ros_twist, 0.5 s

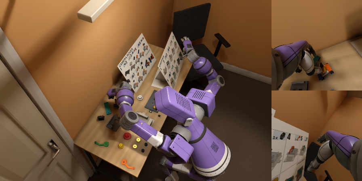R 447 -600 239, 42 -49 -77, 50 -58 64, 96, tips 15 -12 123, 21 106 124, 4 106 125, -13 107 122. L 679 42 84, 3 -3 -100, -92 -38 -2, 11, tips 18 -28 107, 18 -66 108, 7 -43 74, -10 -41 66. Base. Camera -19 699 1495, 34 -47 -82, -82 -57 -2

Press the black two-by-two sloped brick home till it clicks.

right_twist: {linear: {x: 0.000, y: 0.000, z: 0.000}, angular: {x: 0.00, y: 0.00, z: 0.00}}
right_gripper: {position: 0.096}
right_thumb: {thumb_x: 0.000, thumb_y: 0.000, thumb_z: 0.000}
right_index: {index_x: 0.000, index_y: 0.000, index_z: 0.000}
right_middle: {middle_x: 0.000, middle_y: 0.000, middle_z: 0.000}
right_ring: {ring_x: 0.000, ring_y: 0.000, ring_z: 0.000}
left_twist: {linear: {x: -0.023, y: 0.001, z: 0.000}, angular: {x: 0.09, y: -0.04, z: 0.15}}
left_gripper: {position: 0.012}
left_thumb: {thumb_x: 0.000, thumb_y: 0.000, thumb_z: 0.000}
left_index: {index_x: 0.000, index_y: 0.000, index_z: 0.000}
left_middle: {middle_x: 0.000, middle_y: 0.000, middle_z: 0.000}
left_ring: {ring_x: 0.000, ring_y: 0.000, ring_z: 0.000}
cmd_vel: {linear: {x: 0.000, y: 0.000}, angular: {z: 0.000}}
